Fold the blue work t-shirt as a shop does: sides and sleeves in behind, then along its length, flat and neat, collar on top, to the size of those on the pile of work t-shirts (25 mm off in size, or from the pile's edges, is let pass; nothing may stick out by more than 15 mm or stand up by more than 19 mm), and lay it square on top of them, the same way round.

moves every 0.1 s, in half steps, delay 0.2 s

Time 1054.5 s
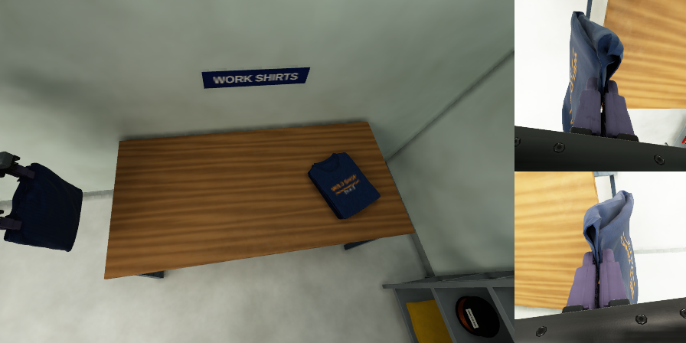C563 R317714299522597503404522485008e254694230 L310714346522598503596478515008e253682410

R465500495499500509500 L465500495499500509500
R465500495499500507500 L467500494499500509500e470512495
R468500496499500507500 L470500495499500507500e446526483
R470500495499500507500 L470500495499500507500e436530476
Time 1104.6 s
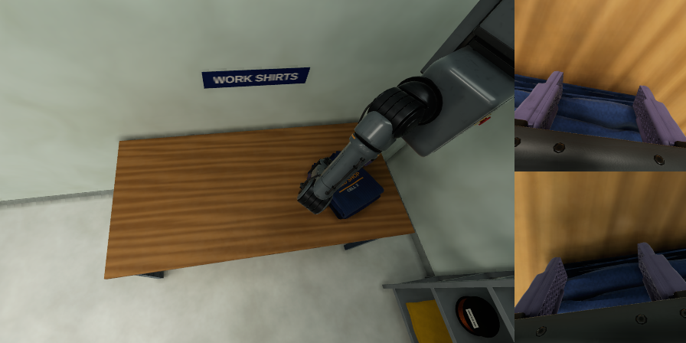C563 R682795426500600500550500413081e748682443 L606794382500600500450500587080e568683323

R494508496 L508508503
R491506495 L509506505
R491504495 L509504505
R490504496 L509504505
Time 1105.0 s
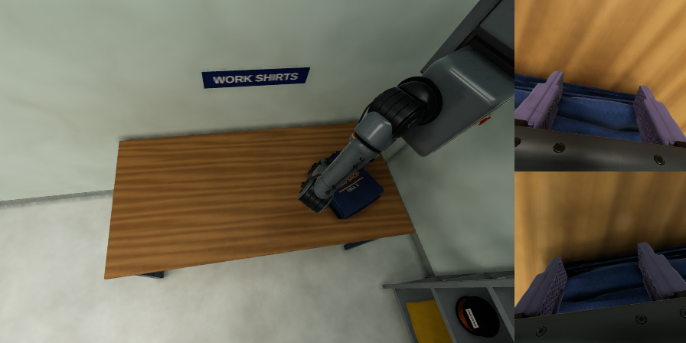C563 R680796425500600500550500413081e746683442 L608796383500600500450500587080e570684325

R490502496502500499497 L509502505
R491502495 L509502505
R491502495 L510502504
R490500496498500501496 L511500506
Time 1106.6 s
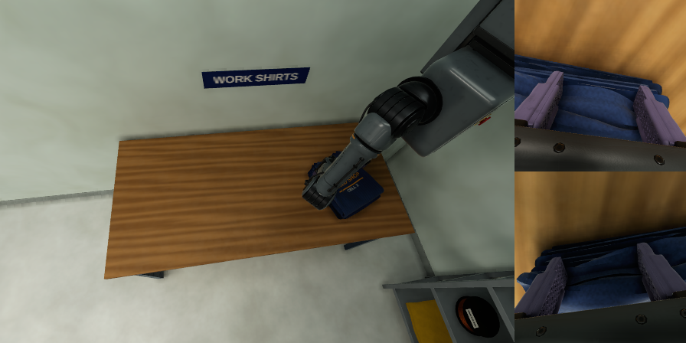C563 R673797421500600500550500414080e741686440 L614797386500600500450500587080e573687328

L500500500
hold
R499496498 L500496500
R497490499 L500490500
R498486501 L502486499
R498484501 L502484499
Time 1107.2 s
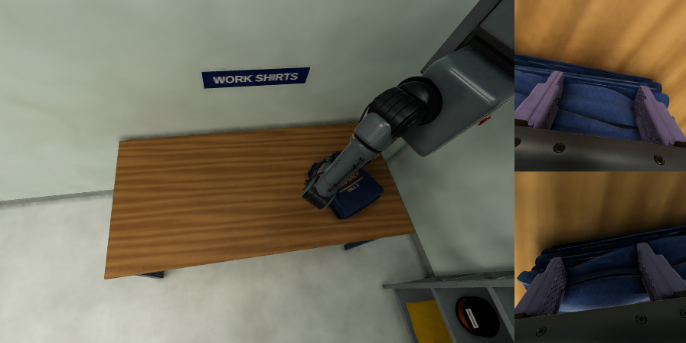C563 R673796420500600500550500413080e742686440 L614796387500600500450500587080e573687328

R500484500 L501482502
R499482498 L500482500
R501480497 L500480500
R504480498 L501478497
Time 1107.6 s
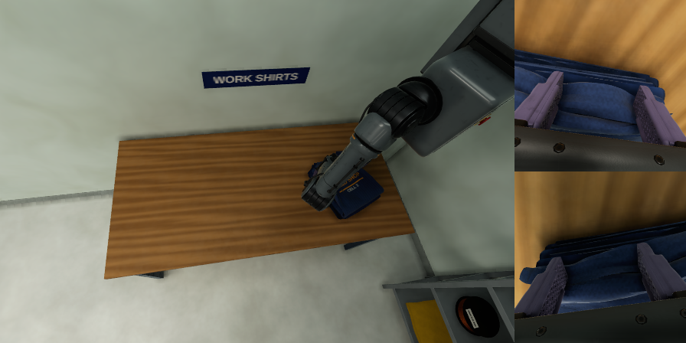C563 R673792421500600500550500413080e743685440 L615792387500600500450500587080e572686326

R506478498 L500478494
R507478495 L499480492
R511480495 L498482490
R512484497500500500504 L497482486500500500505
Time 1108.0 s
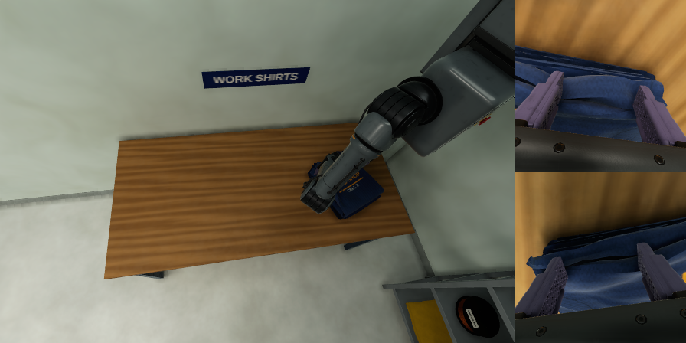C563 R674787420500600500550500413080e746683441 L615787386500600500450500587080e571684323

R513484495 L498484484
R519486492500500500503 L496486480500500500503
R523486493 L495486478
R523488493 L495488478500500500504
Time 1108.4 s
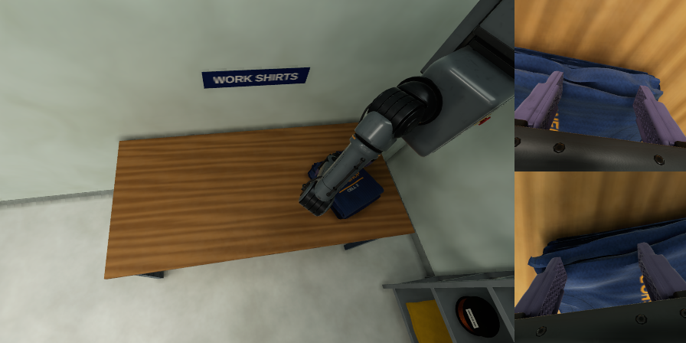C563 R677784419500600500550500413084e750681442 L614784382500600500450500587080e568681320

R524490490 L495488476
R524490490500500500503 L496490476
R523490493 L496492474500500500504
R521492494500500500506 L495494478500500500504
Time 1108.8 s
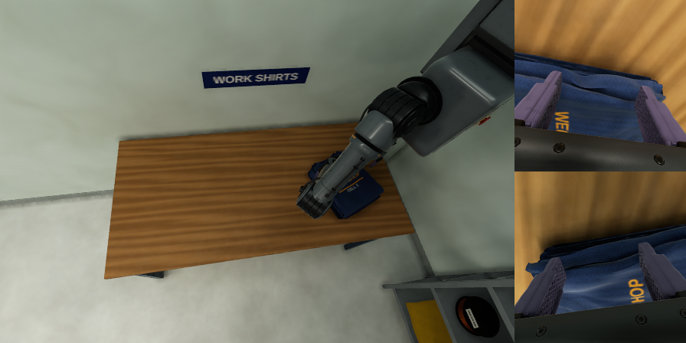C563 R683781417500600500550500413083e754678443 L613781377500600500450500587084e565678317

R520494492 L495494478
R519496492500500500508 L498496479
R518498491 L498496479
R516498491 L499496481500500500504
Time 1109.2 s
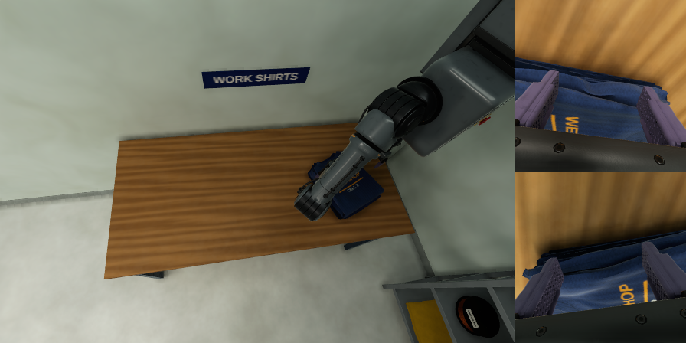C563 R687780415500600500550500413091e757675444 L612780372500600500450500587088e563675315

R516496491 L499496483
R514496492500500500503 L499498483
R513498495 L498500486
R513500495 L499500487
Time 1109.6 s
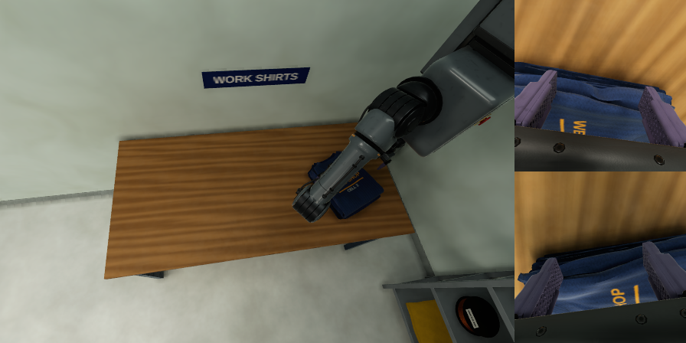C563 R690779413500600500550500413094e759674445 L612779368500600500450500587092e561673313

hold
hold
hold
R500500500500500500495 L498500501500500500496
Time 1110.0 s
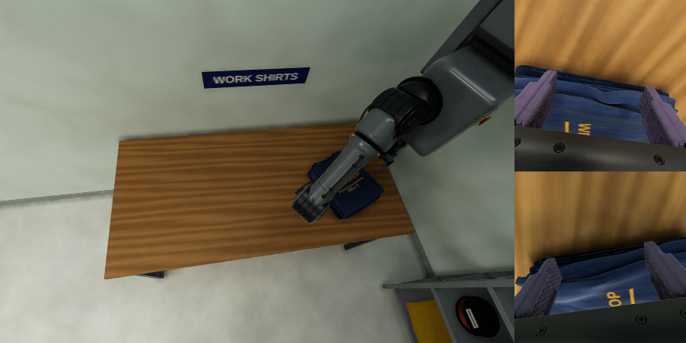C563 R692779413500600500550500413094e759673445 L612779366500600500450500587092e560672312

R496500502 L500500504
R493502505 L497500508
R490502508500500500505 L496502512500500500506
R491500510500500500490 L498502512500500500492
R493500509500500500492 L498502512
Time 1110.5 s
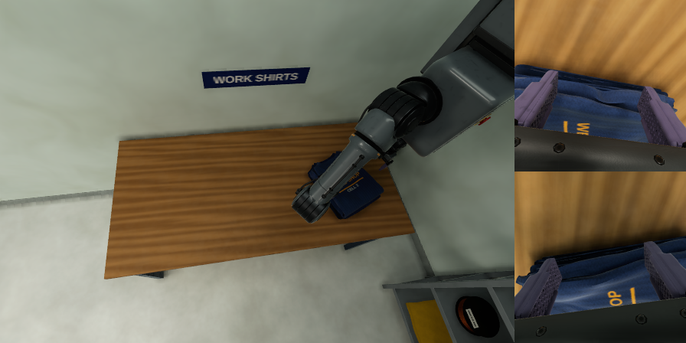C563 R691779413500600500550500413089e759673445 L611779367500600500450500587088e561673313

R492502507 L497502510
R492504507e494504507 L497502510
R492502507 L498500512
R492502507500500500492 L496500512500500500492
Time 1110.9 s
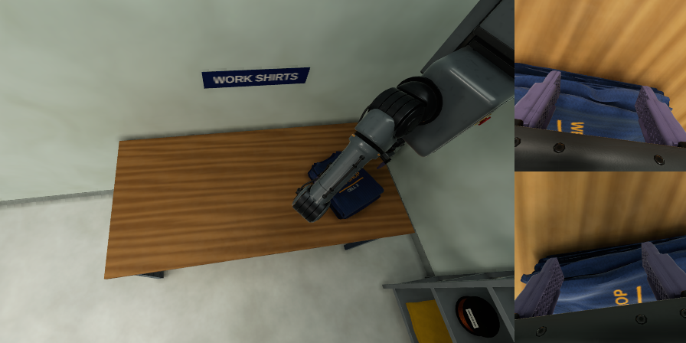C563 R689780415500600500550500413086e758674445 L611780370500600500450500587080e561674314

R492502506 L498502512
R492502506 L497504510
R492502507 L498504512
R492502507 L498502512
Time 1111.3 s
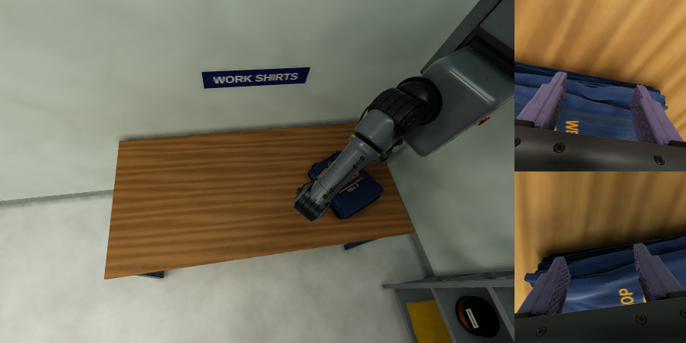C563 R688780417500600500550500413073e757675446 L610780372500600500450500587072e562675314

R492504507 L498502512
R492504507 L497504510
R490504508500500500491 L497504510500500500492
R492502507 L497504510
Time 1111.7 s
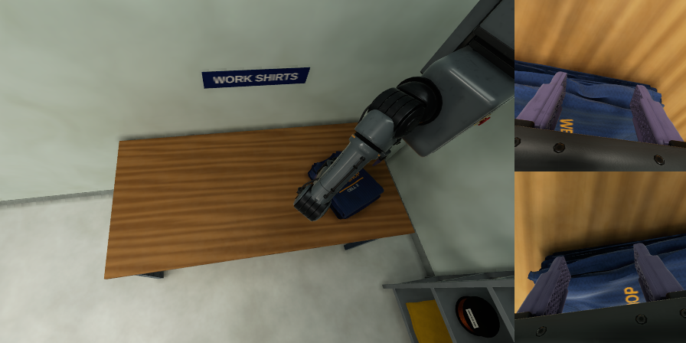C563 R686781419500600500550500414073e756676445 L610781375500600500450500587072e563676315

R492502507 L498504512
R492504506 L498504512
R492504506 L498502512
R492504507 L497504510
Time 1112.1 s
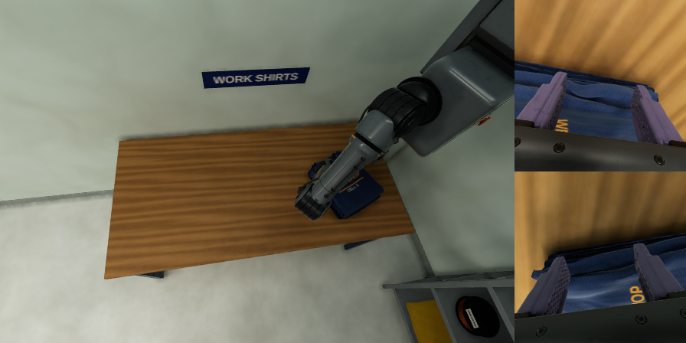C563 R684781420500600500550500413064e755677445 L609781377500600500450500587067e564678317

R492504507500500500493 L497504510500500500492
R492504507 L497504510
R492504506 L498504512
R492504507 L500504511
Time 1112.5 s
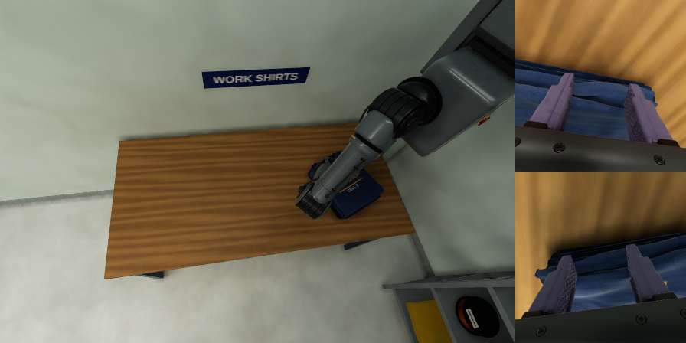C563 R682782422500600500550500414057e753678445 L609782379500600500450500587056e565679318

R490504508 L499504509
R492504506 L497504510
R492504506 L497504510
R492506507500500500495 L499506509500500500494
